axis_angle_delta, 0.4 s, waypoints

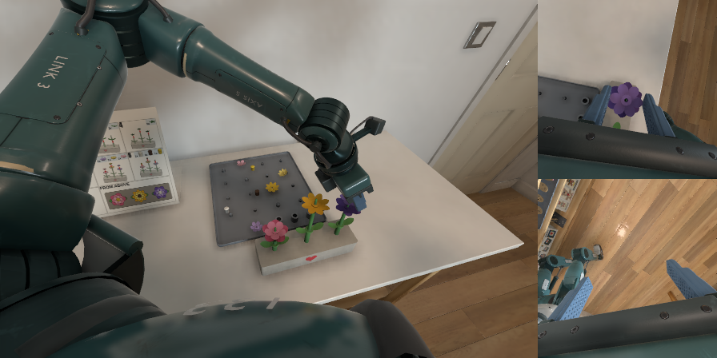R 230 -542 1149, 0 0 -100, 0 -100 0, 110. L 449 4 1021, 33 -38 -87, -75 -66 0, 47. Base. Head 26 44. Camera 103 36 1357, 65 31 -70, 44 -90 0

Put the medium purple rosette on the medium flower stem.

left position: 0.0 0.0 -1.1; gripper: 4.4
base: 0.0 0.0 0.0
head: -0.1 0.0
